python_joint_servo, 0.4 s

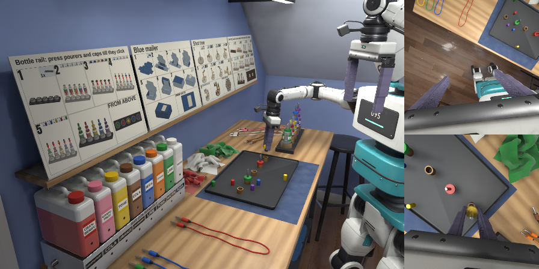R joints 56 85 -56 115 85 -87 30, 389 -422 963, 9 -1 -100, -2 -100 0, 30. L joints 148 34 -98 88 -41 115 -118, 330 173 1337, 0 0 -100, 0 -100 0, 128. Torso joints 405. Base. Camera 886 967 1548, -11 -93 -34, -99 12 0
right.servo_j([0.983, 1.478, -0.977, 2.002, 1.478, -1.525, 0.530])
right.gripper.move(0.030)
left.servo_j([2.581, 0.601, -1.704, 1.534, -0.712, 2.013, -2.061])
left.gripper.move(0.128)
torso.move(0.405)
base.move(0.000, 0.000, 0.000)

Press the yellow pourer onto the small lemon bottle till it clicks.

right.servo_j([1.035, 1.467, -0.926, 1.993, 1.521, -1.622, 0.527])
right.gripper.move(0.021)
